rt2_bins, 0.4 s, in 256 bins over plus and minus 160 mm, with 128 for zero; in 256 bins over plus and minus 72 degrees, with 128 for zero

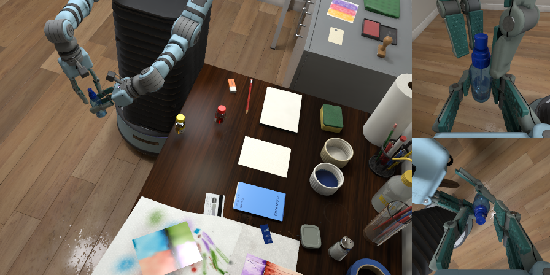R 548 -45 785, -1 27 -96, 79 -58 -17, 44. L 548 -29 732, 22 -76 -61, -97 -23 -6, 33. Camera 1280 483 1712, -60 -11 -79, -31 95 11

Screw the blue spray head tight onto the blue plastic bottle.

0 129 105 158 127 127 127 161 128 129 128 128 128 128 255
